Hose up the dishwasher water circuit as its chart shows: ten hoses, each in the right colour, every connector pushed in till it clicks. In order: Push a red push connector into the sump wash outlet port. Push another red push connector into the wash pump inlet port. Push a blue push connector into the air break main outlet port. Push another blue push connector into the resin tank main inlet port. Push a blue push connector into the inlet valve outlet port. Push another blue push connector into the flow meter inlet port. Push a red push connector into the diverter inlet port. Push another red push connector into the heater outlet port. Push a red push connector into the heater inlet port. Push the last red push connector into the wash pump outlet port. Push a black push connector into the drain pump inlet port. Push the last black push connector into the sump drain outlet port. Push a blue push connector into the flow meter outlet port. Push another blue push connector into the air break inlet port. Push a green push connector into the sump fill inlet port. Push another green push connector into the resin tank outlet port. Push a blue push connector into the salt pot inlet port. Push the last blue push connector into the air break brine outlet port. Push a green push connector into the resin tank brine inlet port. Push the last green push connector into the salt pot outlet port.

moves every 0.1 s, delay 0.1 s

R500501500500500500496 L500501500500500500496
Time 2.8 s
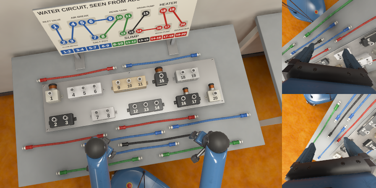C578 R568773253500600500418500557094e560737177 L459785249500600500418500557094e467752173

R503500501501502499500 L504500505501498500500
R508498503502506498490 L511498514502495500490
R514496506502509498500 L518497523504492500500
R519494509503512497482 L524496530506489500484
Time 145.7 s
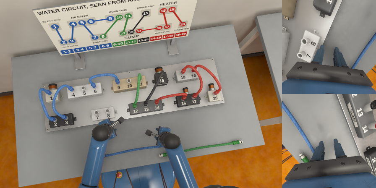C578 R525826266484597521514482597033e561753180 L463822274507598519539515409033e442758184

R519503487495493483500 L486509465491505513500
R519502487495493483500 L486507464491505514500
R519502487495494483500 L487506463491505515500
R519501486495494483500 L487505463491506515500
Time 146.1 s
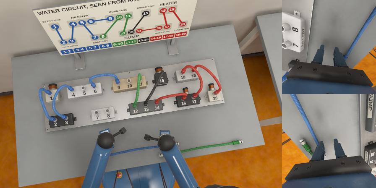C578 R533827260507599513499487599033e564753183 L457825258488599506529510405033e439758179

R518500486496494483500 L486504463491506514500
R517500488496495485500 L487503467493505513500
R515500490496496487500 L489503472494505511500
R511499492497496490500 L492502480495504508500
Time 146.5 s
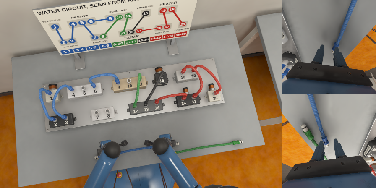C578 R541827254531595508488495599033e568754185 L451826242467594497519504402033e434756175

R507499495499497493500 L494501487496502505500
R504501497499499496500 L496501494498501503500
hold
hold
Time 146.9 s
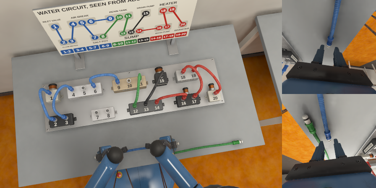C578 R544826251541591507484500599033e569754187 L448826236458591494515500401033e432756173

R500501500
R500502500 L501503500
R500508499 L501509499
R500515499500500499500 L501516499
R500519500 L501519500
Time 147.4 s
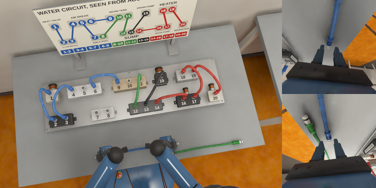C578 R545828251541591506484500599033e569754187 L448828236458590493515500401033e432756174

R500520500 L500520501500499499500
R500517500 L500517500
R500512500 L500512500500500500500
R500506500 L500506500
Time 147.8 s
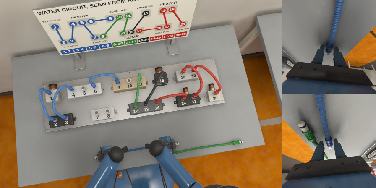C578 R545836251542590506484500599033e567755189 L448836236459591493516499401033e433757176

hold
hold
R500501500500501500467 L500501500500500500467
hold
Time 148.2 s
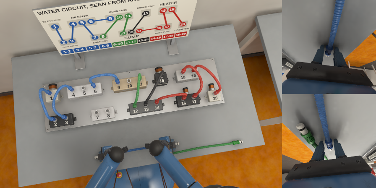C578 R545837251542591506484500599033e567755190 L448837236458591493515500401033e433757176

R499501500500500500500
hold
R500501500
hold
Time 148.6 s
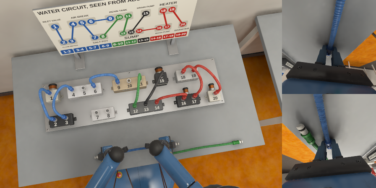C578 R544837251542591506485500599020e567755190 L448837236458591493515500401021e433757176

hold
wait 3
R499490500500500501500 L500491501501499499500
R498479501501501502500 L499481504502498498500
R494477502501502506500 L497477511505495496500
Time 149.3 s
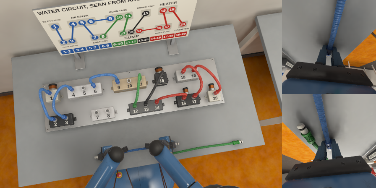C578 R544835251541591506485500599020e567755189 L448835236459591493516500401020e433757176

R489481504501502510500 L495479517508492493500
R483485506502502512500 L495483522511491492500
R479489508502503513500 L495486525512490491500
R475492511502503515500 L495488527512490490500
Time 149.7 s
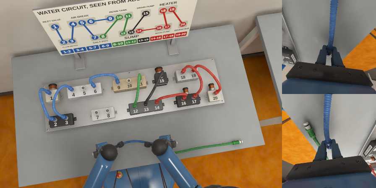C578 R540826253529595508488496599020e568753185 L446826243468595500527509404020e434756171

R472495513502503516500 L495490528511490490500
R470496513502502516500 L495491529512490490500
R468497514502502516500 L495492530512490490500
R465497515502502516500 L495493531512491490500
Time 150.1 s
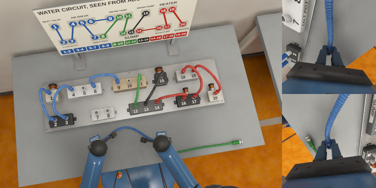C578 R528823258507599510494491599020e566754185 L444821255483598513544519412020e439756170

R463497516501502516500 L495494532513491490500
R461498516501501517500 L494494533513491490500
R460498516501501517500 L493495533512491490500
R459498516501501517500 L493495534512492490500
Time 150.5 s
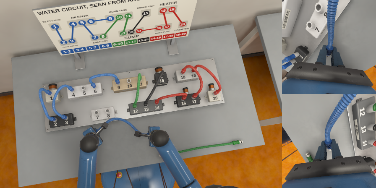C578 R512821265483598512499488599020e562756190 L442817270495596529559526424020e443757173

R458498516500501517500 L493494534513492490500
R458497516500502517500 L493494534513492490500
R458496515500502517500 L493494533513491489500
R459496515501501517500 L492493533513491489500
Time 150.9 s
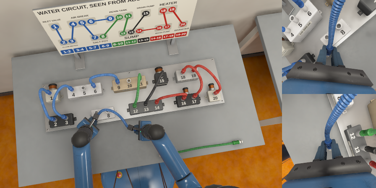C578 R493820272459590513505488599020e558757197 L439815285505588546572529437020e445758178

R460495515501502517500 L491492533513492490500
R461494514500502517500 L491491532512492490500
R462493514500502516500 L491491531512492490500
R463492515501503515500 L490491531513491490500
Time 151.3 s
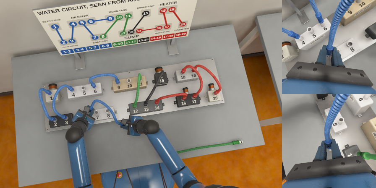C578 R475817279438577515511489599020e554759204 L435811299512577563584526453020e445758184

R464492515501504515500 L490490530512491489500
R465492514500504515500 L489490528512491489500
R466492514499504514500 L489490527512491489500
R467492514499504513500 L489491527511491489500
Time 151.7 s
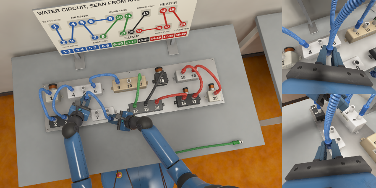C578 R459813286423561520518492598020e550759211 L431806313514562578593519469020e444759191

R469492514499504512500 L489493525510491489500
R473495512499503510500 L489496521508491490500
R477498510499503508500 L491498517506493492500
R484502507499502505500 L494502512505495494500
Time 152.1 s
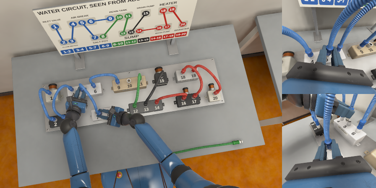C578 R446810292415547523525497597020e543758219 L426803324511547587599506484020e442759198

R490505504499501503500 L496505507503497496500
R495504501500501502500 L498505503501498498500
hold
hold
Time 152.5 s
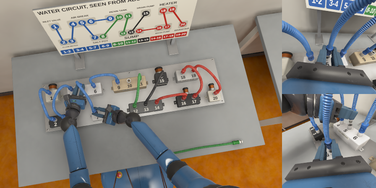C578 R441810294413542525528500596020e540757222 L423804328509542590599500490020e441758201

hold
R501503500 L501502499
R502505500 L501504500
R501507500 L501507500
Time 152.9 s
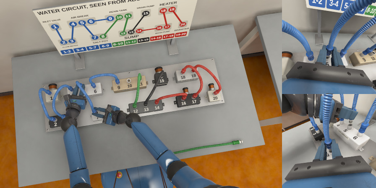C578 R441811294413542525528500596020e540758222 L424804328509542590600500490020e441759201

R500509500 L501509500
R500510500 L500510500
R500510500 L500510500
R500511500 L500512499
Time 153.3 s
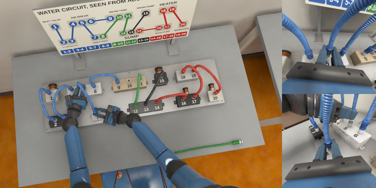C578 R441814294413542525528500596020e539757223 L424807328509542590600500490020e441758202

R501514500 L500515500
R500516500 L501516501
R499514500 L501514502
R498514500 L501515502
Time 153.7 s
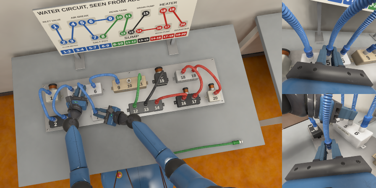C578 R441817294412541526528500596020e538757225 L424810328509541591600500490020e440758203

R498514501 L501514503
R499507500 L501508502
R500504500 L501505501
R500501500 L501502500
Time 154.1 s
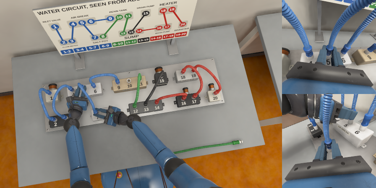C578 R441818294412541526528499596020e537756226 L424811328508541591600500491020e440758204

R501499500 L501500500
L501499500
R501498500
hold
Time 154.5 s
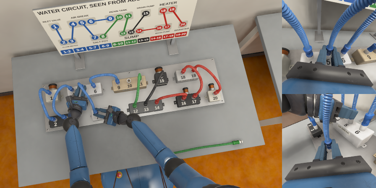C578 R441818294413542525528500596020e538757225 L424811328509542590600500490020e441758203

hold
R501498500500500500510 L501499500501500500510
R501498499500500500509 L501499500501500500509
hold
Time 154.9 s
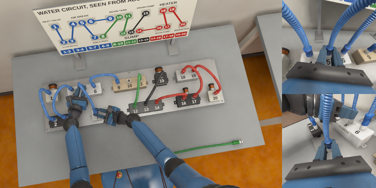C578 R441818294413543525528500596020e538757225 L424811328509542590600500490020e441758203

hold
hold
hold
R505500499 L499500494
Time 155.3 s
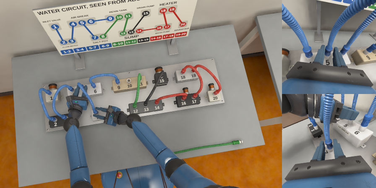C578 R441817294413542525528500596029e538757225 L424810328509542590600500490029e441758203

R515495496 L498495484
R523492492501499499500 L499492471498501501500
R528493489502497496500 L500493459496503504500
R529498488503495493500 L503500453493505507500
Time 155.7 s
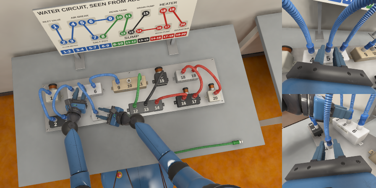C578 R447815293413543525527500596029e543758220 L423809321509543590599500489029e443759196

R529503488504493489500 L507508453490507509500
R527507490504493486500 L509513458488508509500
R526510492504493485500 L509514463487509510500
R527511492503493485500 L509513468486510510500
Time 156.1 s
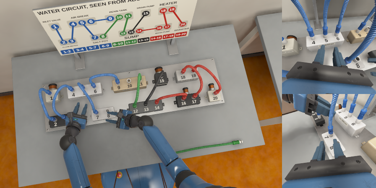C578 R460815287419555520517491598029e549759212 L426810301512556582597510479029e448758181

R527510493503494485500 L510512472486510509500
R527510494502495484500 L510511474486509509500
R528509495502495484500 L509509476486509510500
R528509495502495484500 L509508477486509510500
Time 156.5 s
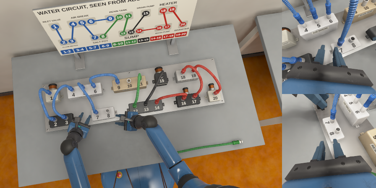C578 R471819284432572515505484599029e551759208 L430815288513574566591518463029e450757175

R528509496502495483500 L508508478486509509500
R528509497501495483504 L507508479486509509504
R528508497501495483500 L507508479486509510500
R529507498502496482500 L507508478486509510500
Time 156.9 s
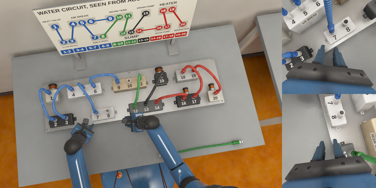C578 R484823282451586513493481598029e552759206 L433818278508587548582522447029e449756173

R530506498502496482500 L506508477486509509500
R530506498501495482500 L505508476486508509500
R529505499501495482500 L505508476486508510500
R529505500502496482500 L505508476485508510500
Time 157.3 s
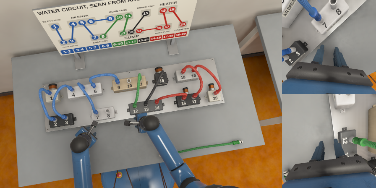C578 R497825281475596512481483597033e553759206 L436821268499596528570520432033e446756172

R530504499502496482500 L504508475485508510500
R530503499501496482500 L504506475486509510500
R530501499501496482500 L505505476486509510500
R530500499501496482500 L505504476486508510500
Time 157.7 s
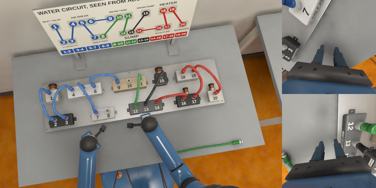C578 R510826281500599514471487595033e553759206 L438824257486599508558515420033e443757173

R530500498501496482500 L505503476487508510500
R528499498501496483500 L505502478487508510500
R525499498500497485500 L504502480488507509500
R520499499500498488500 L503501484491505507500
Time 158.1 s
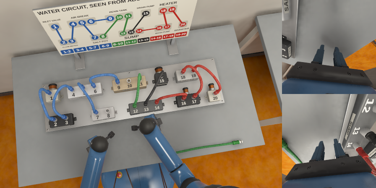C578 R524826280525595516463494593033e553759205 L440825246470595491546506411033e439757175

R514499499500498491500 L502501489494504505500
R508500499500499494500 L501501493496502503500
R503500500
hold
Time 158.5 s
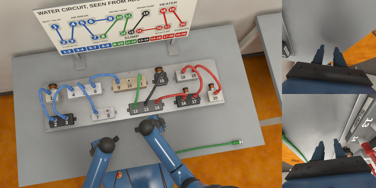C578 R530825280538591517460500592033e553759206 L441825241461591484540500408033e438757176

R500501500
L500501500
B500499499
B498494497
B496487494
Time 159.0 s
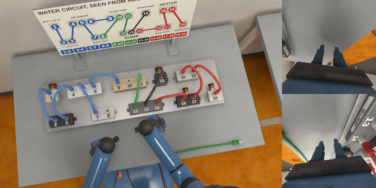C578 R530825280539591517460500592033e553759206 L441825241462591483540500408033e438757176

B495479490
B493472486
B491467484
B490462482
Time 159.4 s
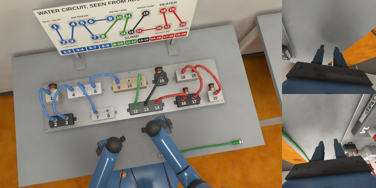C578 R541825278539591515463500593033e563759203 L451825242461591485537500407033e447757177

B489458480
B488454478
B487452476
B487451476
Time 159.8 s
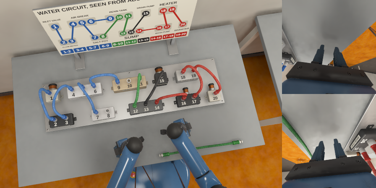C578 R566825273540591513469500595033e583759197 L474825243460591487531500405033e465757178

B487451476
B487451476
B487453477
B488456479
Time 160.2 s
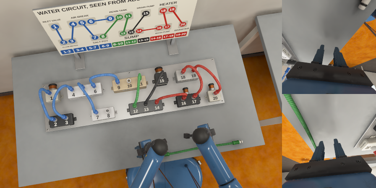C578 R596825265541591510476500597033e606759188 L501825242459591490524500403033e487757179

B490460480
B491464482
B492470485
B494476489
